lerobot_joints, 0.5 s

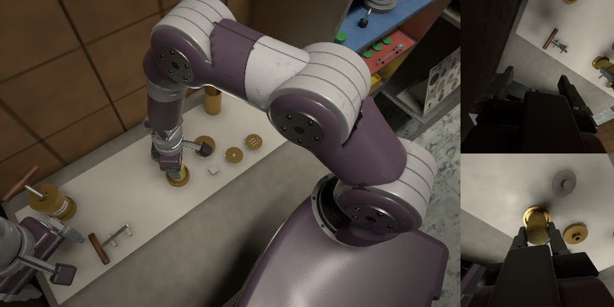R joints 0 54 25 88 0 14 -30, 450 -190 84, 0 0 -100, 50 -87 0, 44. L joints -8 27 23 95 0 35 8, 459 132 262, 0 0 -100, 0 -100 0, 94. Torso joints 898. Base. Camera 185 44 822, 19 -42 -89, -86 -50 5
{"right_j1.pos": 0.1, "right_j2.pos": 53.7, "right_j3.pos": 24.7, "right_j4.pos": 88.0, "right_j5.pos": -0.2, "right_j6.pos": 13.7, "right_j7.pos": -29.5, "right_grip.pos": 47, "left_j1.pos": -8.2, "left_j2.pos": 27.0, "left_j3.pos": 23.2, "left_j4.pos": 94.7, "left_j5.pos": 0.0, "left_j6.pos": 35.1, "left_j7.pos": 8.1, "left_grip.pos": 100, "t1.pos": 898.1, "forward.pos": 0.0, "left.pos": 0.0, "turn_left.pos": 0.0}

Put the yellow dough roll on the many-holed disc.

{"right_j1.pos": 0.1, "right_j2.pos": 54.7, "right_j3.pos": 25.0, "right_j4.pos": 87.3, "right_j5.pos": -0.2, "right_j6.pos": 12.7, "right_j7.pos": -29.6, "right_grip.pos": 68, "left_j1.pos": -8.2, "left_j2.pos": 27.0, "left_j3.pos": 23.2, "left_j4.pos": 94.7, "left_j5.pos": 0.0, "left_j6.pos": 35.1, "left_j7.pos": 8.1, "left_grip.pos": 100, "t1.pos": 898.1, "forward.pos": 0.1, "left.pos": 0.0, "turn_left.pos": 0.0}
